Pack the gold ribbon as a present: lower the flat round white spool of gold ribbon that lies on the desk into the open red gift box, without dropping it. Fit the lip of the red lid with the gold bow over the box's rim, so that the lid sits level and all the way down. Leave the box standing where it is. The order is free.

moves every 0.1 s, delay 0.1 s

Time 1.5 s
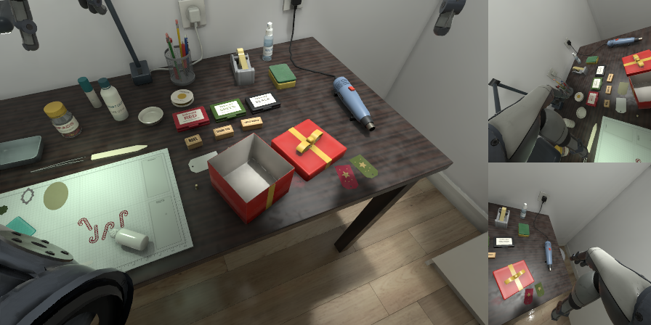C552 R561531340502600498538501592096t515488623i521606624m504606625r487607622l472604602e584516263 L439536341503600498458499409096t515512623i521394624m504394625r487393622l472396602e399539284

hold
Lm500502500
Li498500500m500519499r500511501l500502501
Li496500500m500544485r500542494l502524507
Li495500500m501555462r502564467l506554496
Lm502541456r503551448l507561468
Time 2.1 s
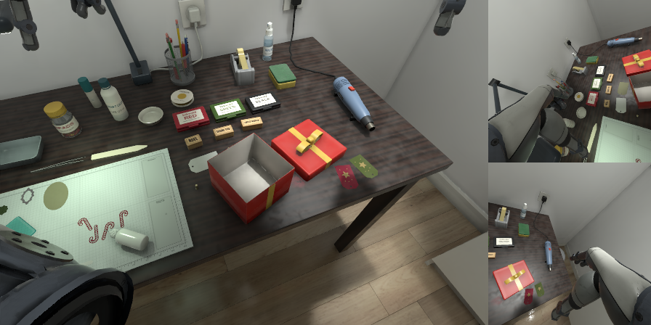C552 R561531340502600498538501592096t515488623i521606624m504606625r487607622l472604602e584516263 L439536341503600498458499409086t515512623i518395624m504427618r487422620l473410608e399539284

R500500500 Li498500500m502518469r502524456l505539455
Lm501504487r501504479l501511465
Lm501501493l500499483
Lt500499500i500501500r500499495
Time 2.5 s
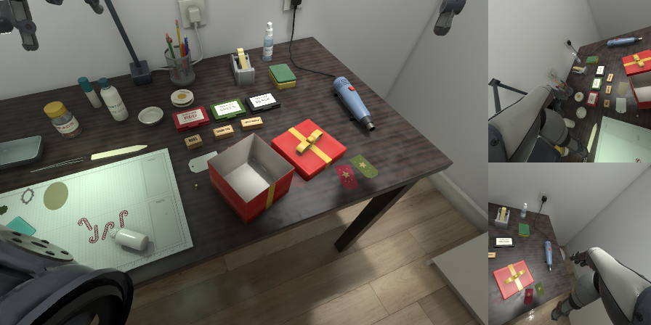C552 R561531340502600498538501592096t515488623i521606624m504606625r487607622l472604602e584516263 L439536341503600498458499409072t515512623i516395624m506456579r490461571l478461564e399539284

R506500496 L505506499500499500500t500495501i500504501l501500497
R514500489 L511517497500497500500t500494501i500505501m500500499
R524500481 L518528494501493499500t500492502i500509502
R533500475 L523538491501490498500t500481503i500520503m500500497r500500497l500500498
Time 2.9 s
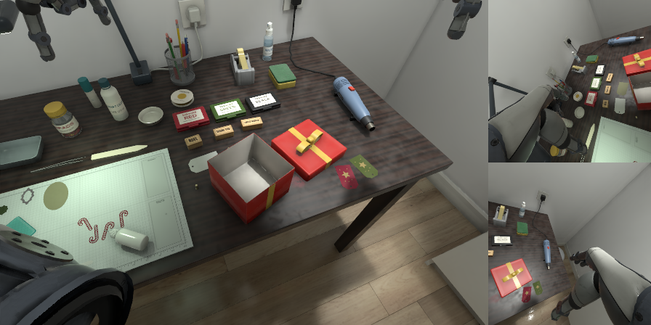C552 R564531338502600499538500592096t515488623i521606624m504606625r487607622l472604602e587517261 L441539341503600498460499408066t515508624i516398625m507456575r490460566l479461560e400542285

R537501473 L525544491501488498500t500491502i500509502m500500499r500500499l500500499
R538501473 L525548492501487499500t500484501i500514501m500500497r500500497l500500498
R532500477 L524548496501486499500t500509498i500491498m500500501r500500501l500500501
R524500482 L525549501501485498500t500500499i500501500m499500500r500499500l501500500
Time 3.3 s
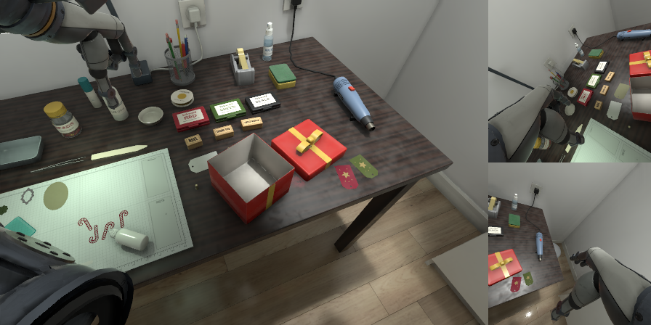C552 R582531325502600499538500592096t515488623i521606624m504606625r487607622l472604602e598520250 L453561337506600501480502402041t515491627i516416628m507456572r490460564l479461558e402559287

R514500489 L522546507501485498500t500511498i500488498m500500502r500500502l500500501
L518542512501486498500l500500501e497491500
L514536516501487498500m500500501e496477505
L508529520501488498500e503489510
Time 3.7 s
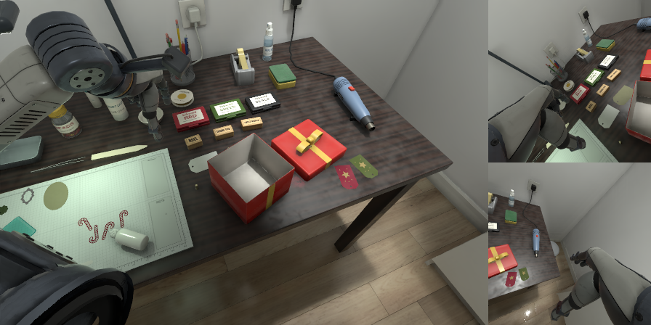C552 R587531321502600499538501593096t515488623i521606624m504606625r487607622l472604602e602522244 L463581341508600504501504400056t515501625i515404626m506456574r490460566l479461559e402562286

L503521525501488498500e512514514
L502517527501489498500t500501500
L499515535502487498500
L494513545502485498500
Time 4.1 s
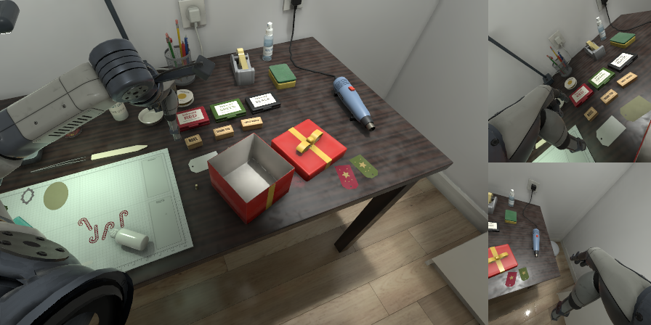C552 R587531321502600498538501592096t515488623i521606624m504606625r487607622l472604602e602522245 L464590352510599507519505402059t515503624i515403625m506456574r490460566l478461560e407564291

L491510552502483498500
L490506553502483498500
L488505554502484498500
L486507553502484499500
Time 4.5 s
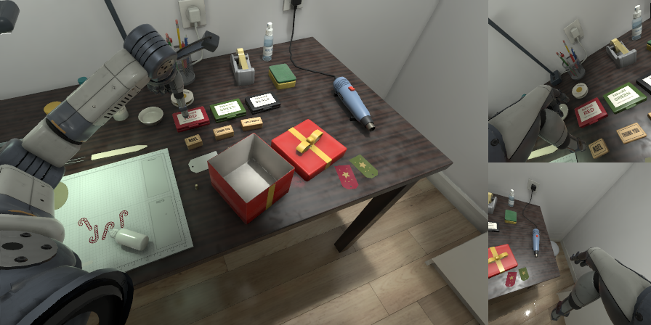C552 R587531321502600498538501592096t515488623i521606624m504606625r487607622l472604602e602522245 L461594375511599511543505410059t515503624i515403625m506456574r490460566l478461560e419573300

L486511552502485499500
L486515551502486498500
L488522544502488498500
L491530538502489499500
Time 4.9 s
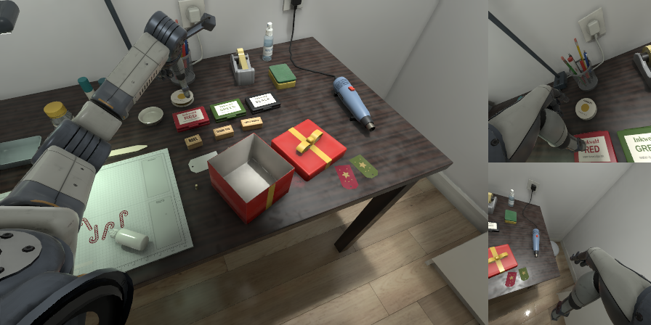C552 R587531322502600499538501592096t515488623i521606624m504606625r487607622l472604602e602522245 L455600397511598515561505421059t515503624i515403625m506456574r490460566l478461560e435573310

L494531529502492500500
L496528519502495500500
L497518510
L498508504
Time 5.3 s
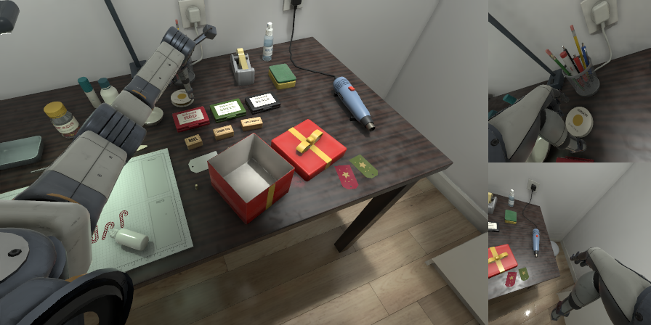C552 R587531322502600498538501592096t515488623i521606624m504606625r487607622l472604602e602522245 L453612408509598517569506428059t515503624i515403625m506456574r490460566l478461560e448570316

hold
hold
hold
hold
L499508500
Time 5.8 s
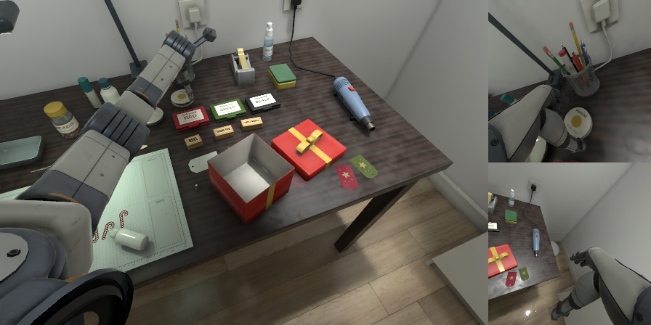C552 R587531322502600498538501592096t515488623i521606624m504606625r487607622l472604602e602522245 L453613409509598518569506428059t515503624i515403625m506456574r490460566l478461560e450570316

L498515500
L499518500
L499515500
L499509500
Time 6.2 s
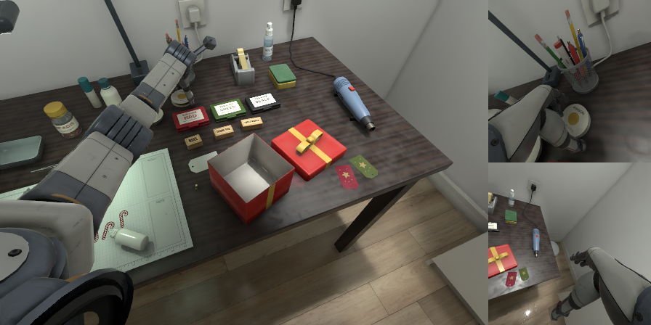C552 R587531322502600498538501592096t515488623i521606624m504606625r487607622l472604602e602522245 L452619409510598518569506428059t515503624i515403625m506456574r490460566l478461560e451571316

L500503500
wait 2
Lt500495500i499505500
hold
Lt500495500i500505500
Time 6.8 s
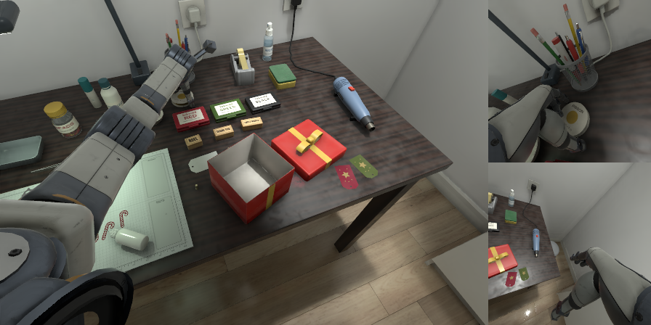C552 R587531322502600498538501592096t515488623i521606624m504606625r487607622l472604602e602522245 L452620409510598517569506428056t515502624i515406625m506456574r490460566l478461560e452571316

Lt500495500i500505500
Lt500494500i500505500
Lt500494500i500505500
Lt500494500i500505500
Lt500494500i500505500
